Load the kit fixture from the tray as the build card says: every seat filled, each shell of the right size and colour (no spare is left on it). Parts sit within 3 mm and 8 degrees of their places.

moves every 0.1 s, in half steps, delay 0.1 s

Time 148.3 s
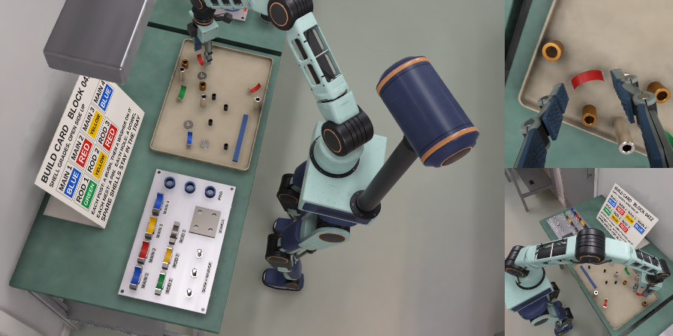C565 R494898537504600493549492413059e548779490

R500500500500500500500
R500502500500500500504
R500512500
R499524501
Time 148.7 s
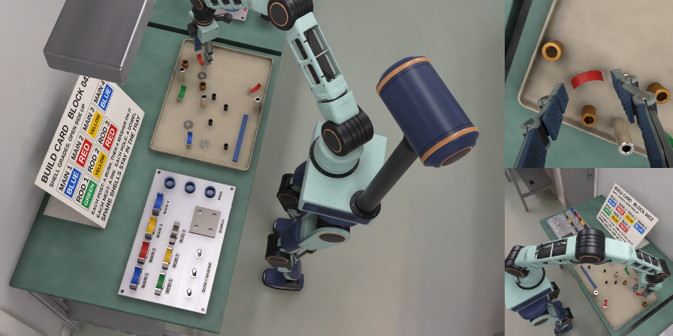C565 R494898537504600493550492414061e549779490

R499526501500500500497
R500520500
R500514500
R500510500
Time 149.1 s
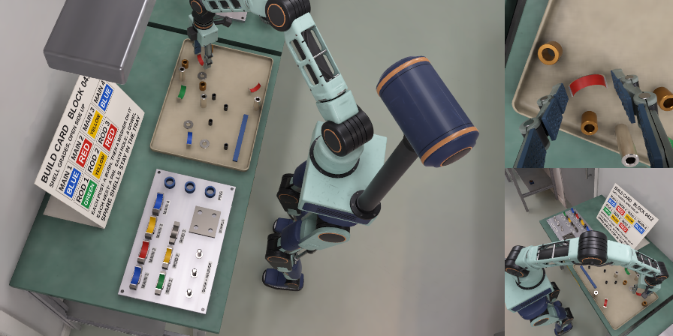C565 R494903537504600493550492414060e547781491

R500504503
hold
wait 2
R500500500500500500460
R500500500500500500460
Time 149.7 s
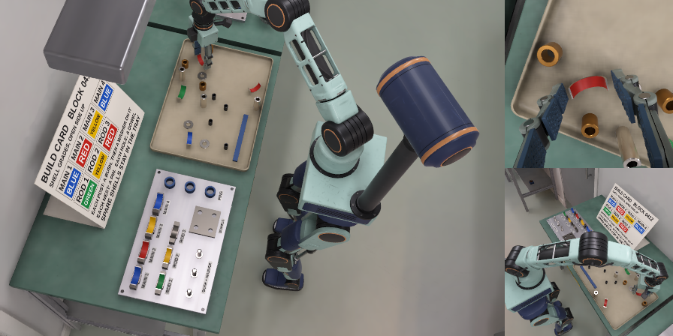C565 R494904537504600493550492414060e547782491

R500500500500500500460
R500500500500500500460
R500500500500500500490
R500500500500500500490
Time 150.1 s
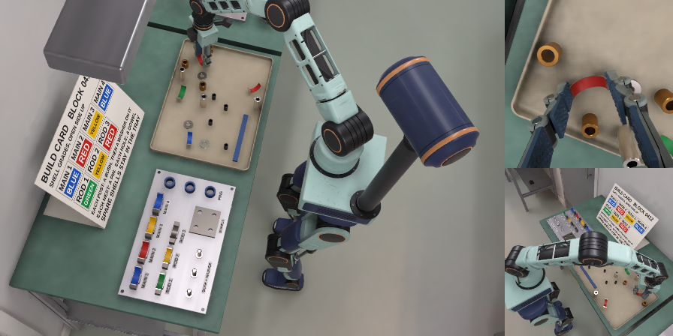C565 R494904537504600493550492414046e547782491

R500494500500500500490
R499484499
R499470499
R501458499
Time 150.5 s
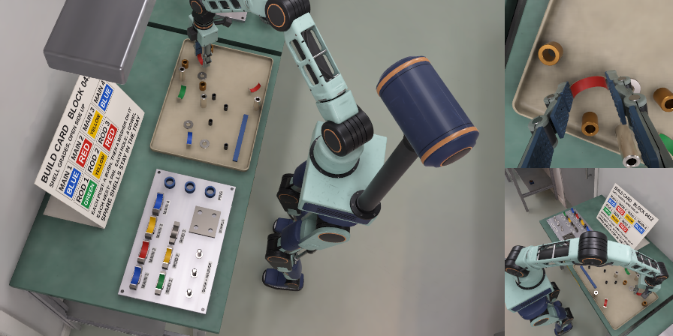C565 R494903537504600493550492414046e547781491

R503458500
R503466500
R500480500
hold
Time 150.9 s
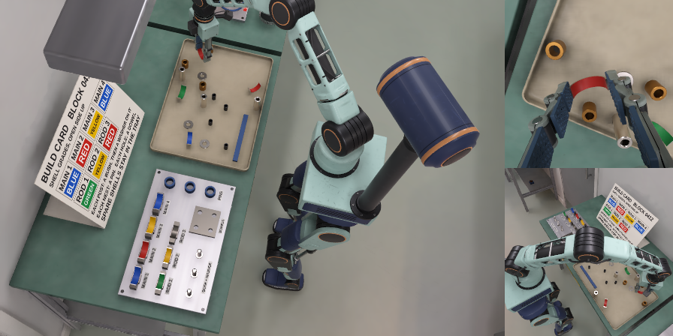C565 R494894537504600493550492414046e549777489

hold
R500500500
hold
R499492501
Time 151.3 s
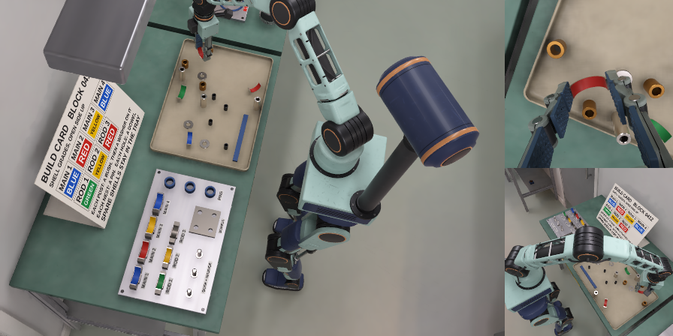C565 R494893537504600493550492414046e550776489

R497482503
R497472497
R496466484500502500500e513480490
R495472463500504500500e512470480
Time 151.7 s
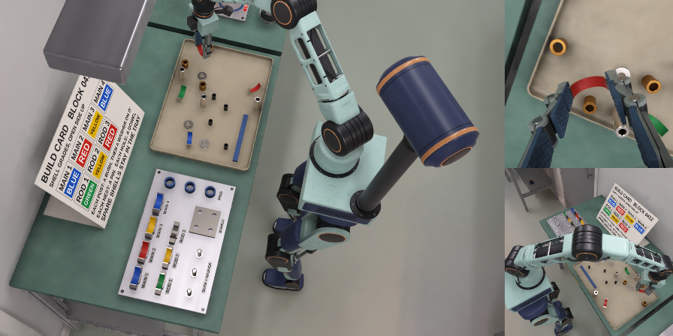C565 R493889537504600493550492414046e550775488

R497484439500508500500
R491494419500510503500
R489498405500512503500
R488500395499514501500
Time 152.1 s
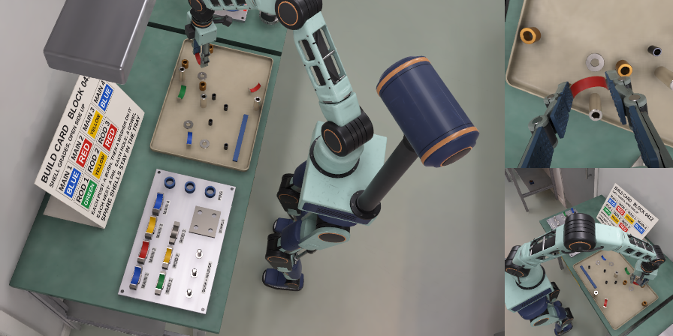C565 R492886523502600493544493411046e552767482

R490502392499516501500
R493504390499514501500
R495504391500514503500
R492502391500514503500
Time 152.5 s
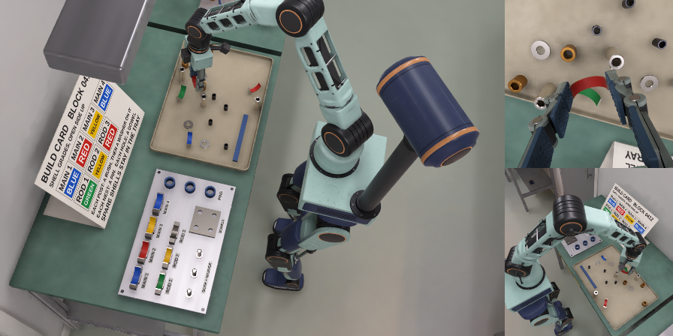C565 R490886499500600493534494406046e551759470

R489498391497514503500
R490500390497514503500
R492504388499514501500
R492504388499514501500
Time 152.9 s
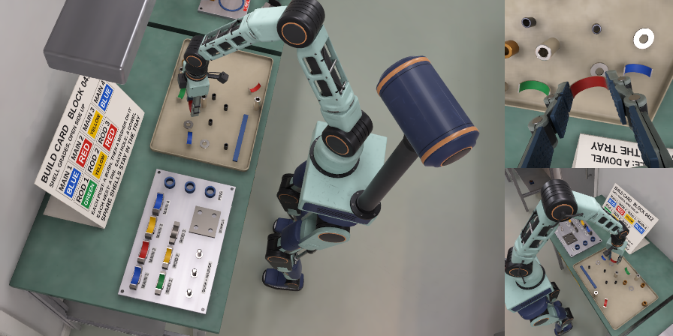C565 R487887475497600493524494403046e550753458

R490498392500514503500
R490498390499514504500
R493500387497514503500
R492498385497514503500
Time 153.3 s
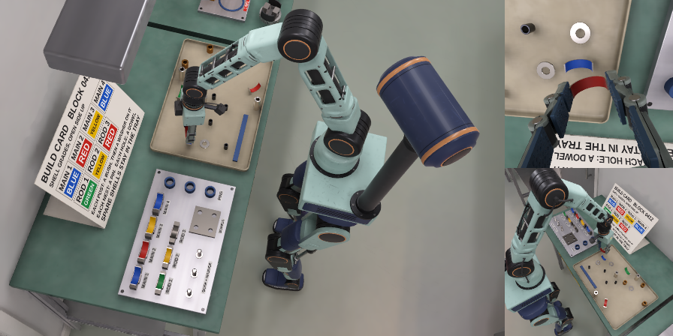C565 R485887451494600494513495401046e548750445

R490492387499514501500
R490492387499514501500
R490500392499514504500
R492502394499514504500
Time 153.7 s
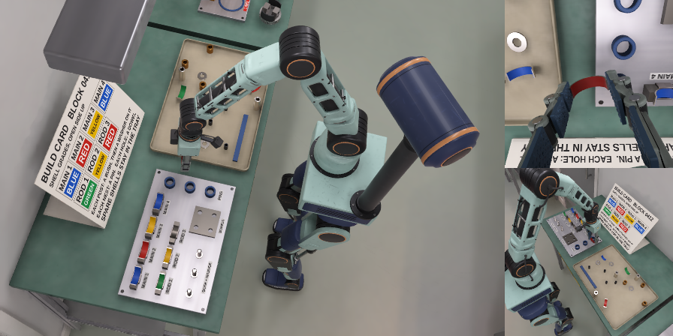C565 R483886426492599494502494400046e547749433

R492502394497514503500
R492500391497514503500
R490500390497514503500
R490498392499514504500
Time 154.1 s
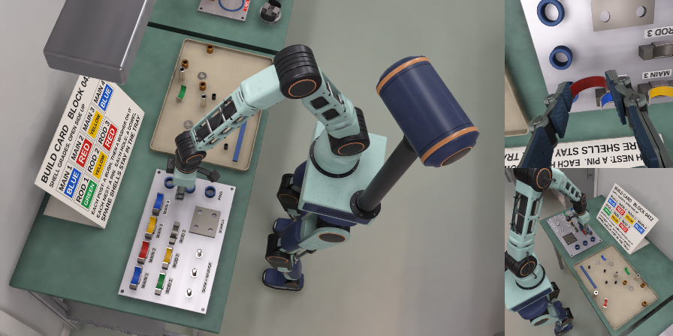C565 R481886403489599494492493401046e546750421

R490500398499514504500
R490502409497512503500
R493502424497510503500
R497512450499506501500
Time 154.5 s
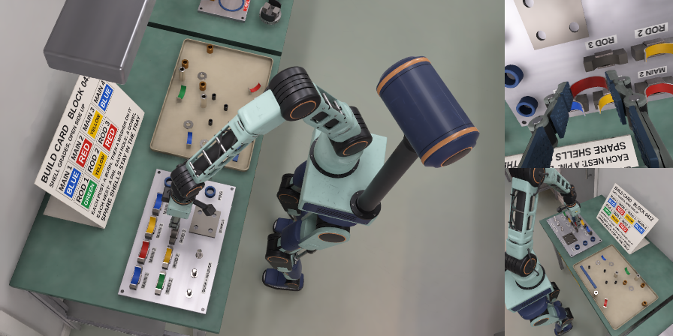C565 R479886381486599495482492402046e544753409

R499528476
R500538492
R500534497
R501524499
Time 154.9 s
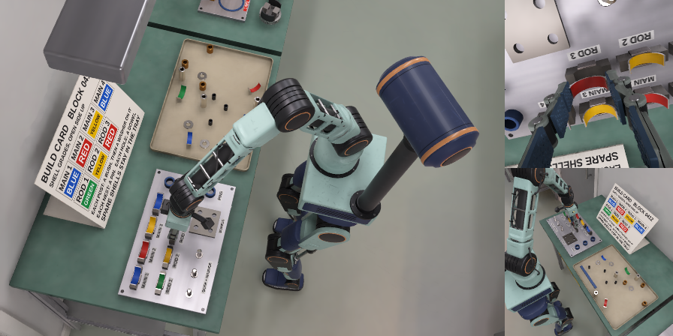C565 R478892376486599495480492402046e541757404

R500512500
hold
hold
R500500500500502500500
hold
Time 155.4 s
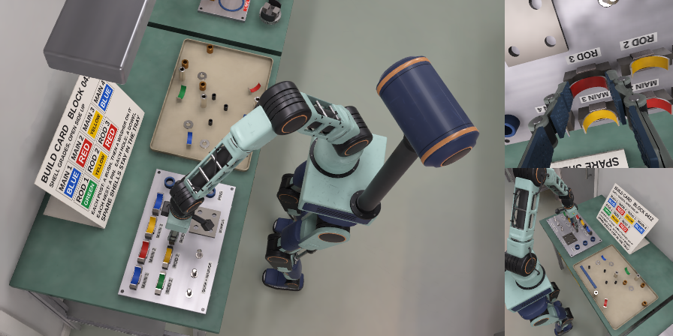C565 R478895376485599495480492402046e540758403

hold
R500506500501500501500
R503512500
R501512501
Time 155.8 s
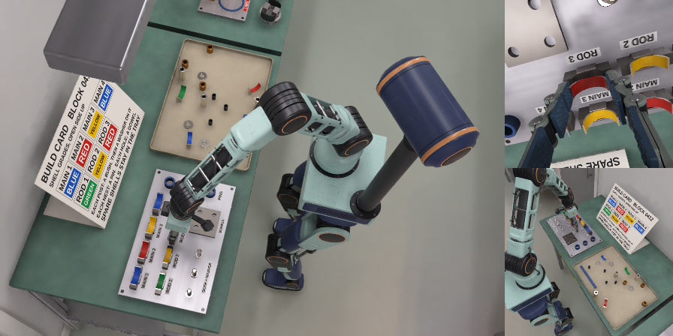C565 R478895376485599495480492402046e540759402

R500508503
R503506500
R506504497
R504502499
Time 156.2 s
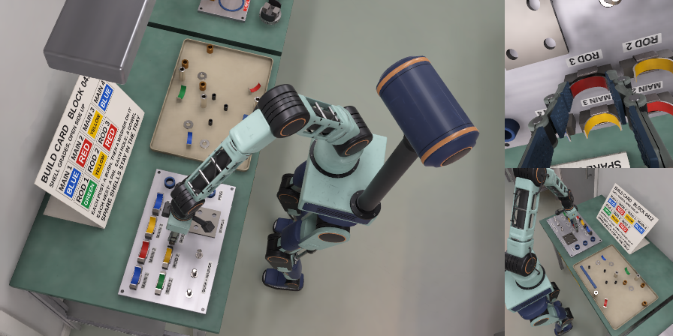C565 R479897376485599495480492402046e539759401

R503500500500500497500
R501500501499500490500
R499502501497500483500
R496504501496500482500
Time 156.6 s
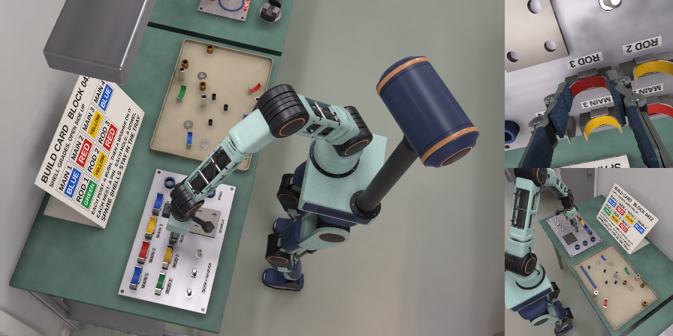C565 R479897376487599495479492402046e538760402

R496504501495500486500
R497502500
R499500499499500499500
hold
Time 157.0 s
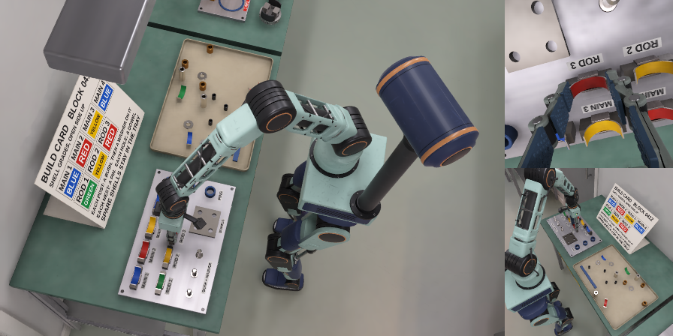C565 R478898376498600492479492403046e533763406

hold
hold
R500500500500500500515
R500500500500500500513
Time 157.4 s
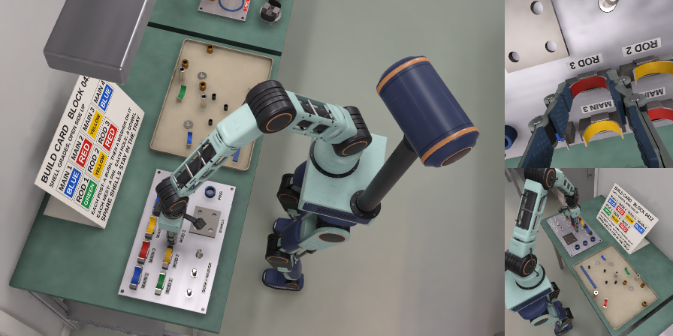C565 R478898376498600492479492403046e532763406

hold
hold
hold
hold
R499488501
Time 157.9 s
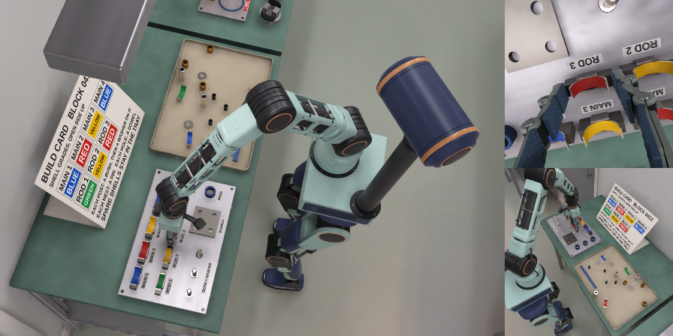C565 R478898376498600492479492403059e532763406

R497472503
R500456508
R504450518
R506460541
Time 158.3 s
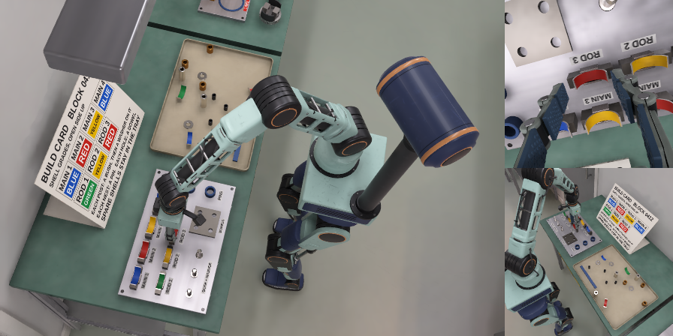C565 R478891378498600492478492403059e535761408

R509476564
R513488585
R513492599500502500500
R514496606
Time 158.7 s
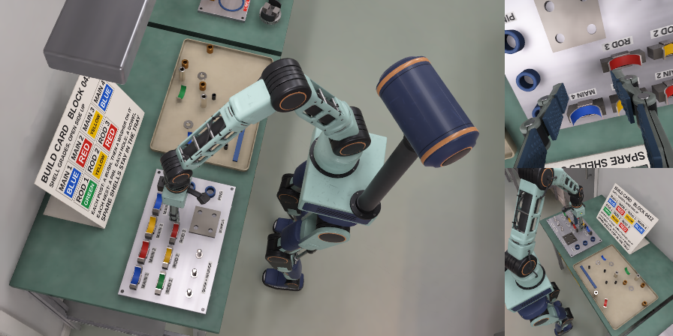C565 R480886393498600492478492403059e540755415

R515500608
R512502613
R509504616
R510504613
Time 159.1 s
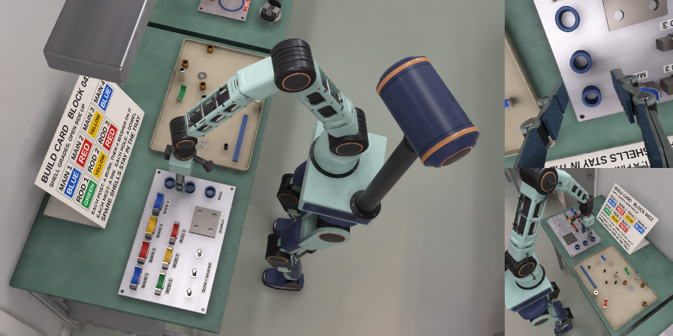C565 R483886417497600492478491403059e544751426

R511502606
R511502606501502499500
R512502611
R511502612e508504554
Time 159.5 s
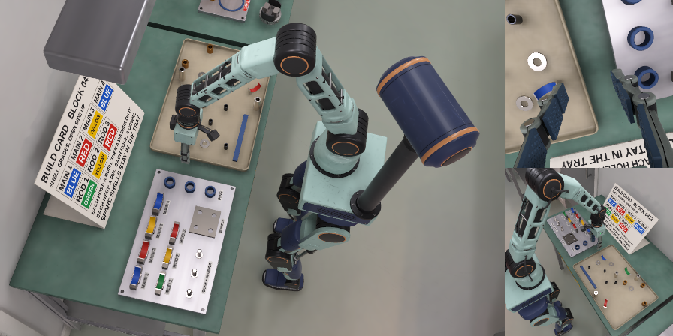C565 R486886440498600492477491403059e545751436

R511502615
R511502615
R512500611
R514498612
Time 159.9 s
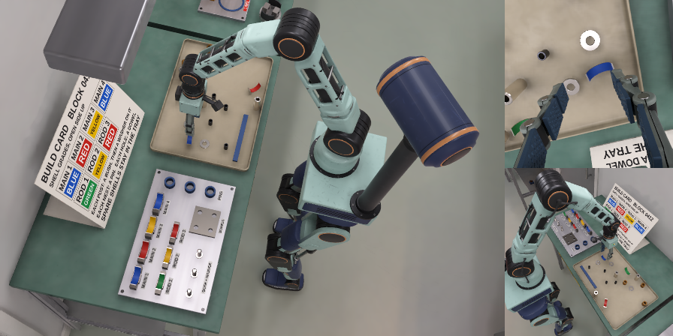C565 R488887465498600492477491403059e546752448

R514500615
R512504613
R510506608500502500500
R512504605
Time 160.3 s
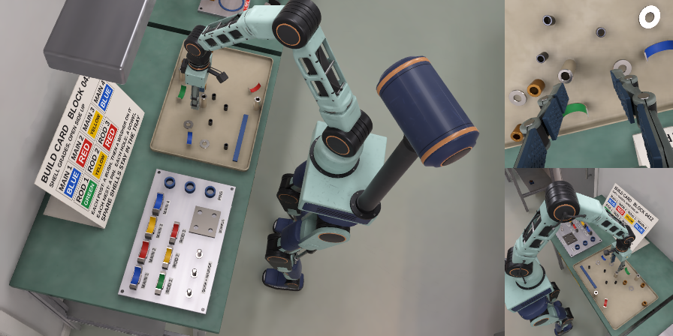C565 R491887489498600491477491403059e547755459

R513504599
R511506578
R508514557
R504530530
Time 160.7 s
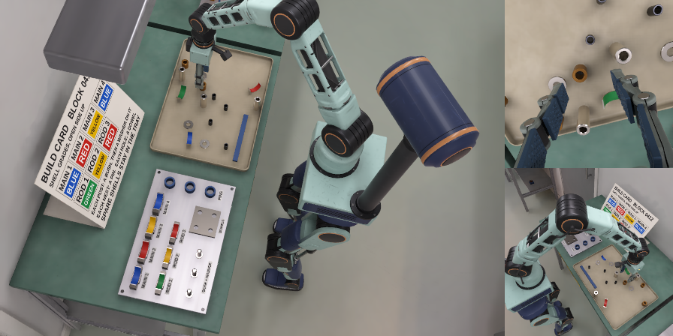C565 R494888508498600491476491403059e548760469

R501544510
R499544501
R497534500
R497518500
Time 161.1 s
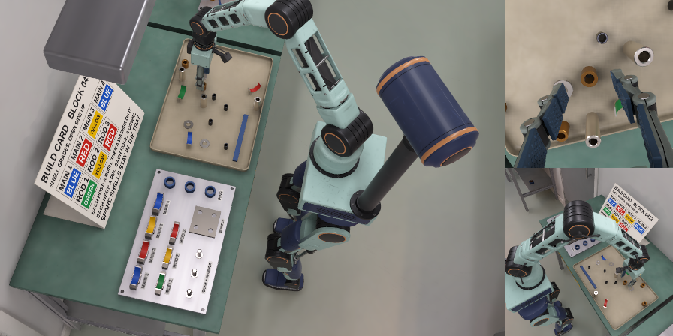C565 R494897511498600491476491403059e545765473

hold
hold
hold
R501512499500500500479
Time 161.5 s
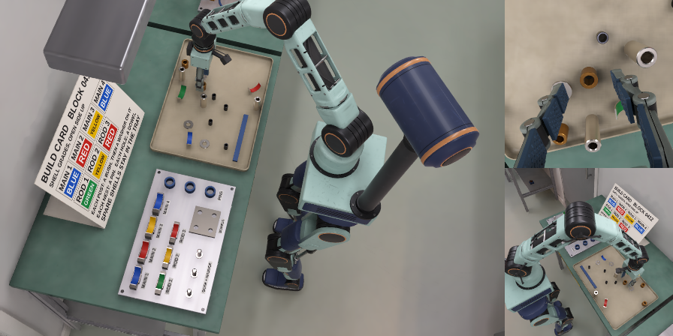C565 R494898511498600492476491403059e544766474

R503526497
R503528497
R501524499
R501516499
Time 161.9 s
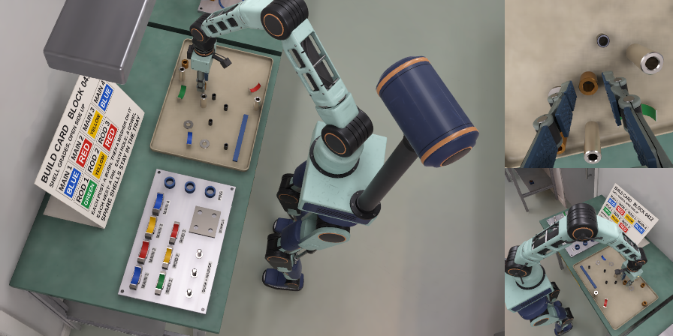C565 R494903510498600492476491403038e543768475

R501510499
hold
R500502500
hold
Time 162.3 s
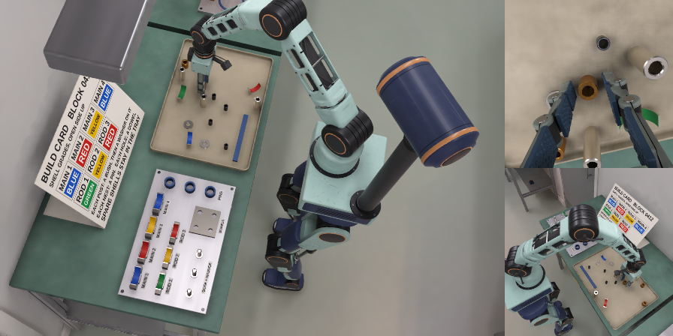C565 R494905510498600492476491403038e542769475

hold
R500500500500500500463
hold
hold
hold
